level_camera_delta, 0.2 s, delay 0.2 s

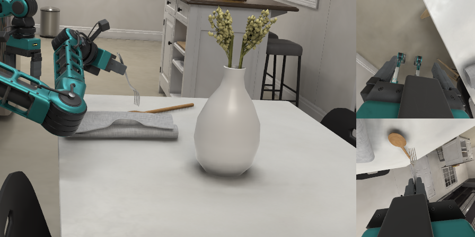R -139 341 1664, 61 40 68, -73 -6 68, 9. L -423 403 1707, 0 100 0, 82 0 -57, 94. Camera 1232, 2 27 96, 100 -8 0

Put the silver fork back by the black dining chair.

R504488465522509521491 L500500500
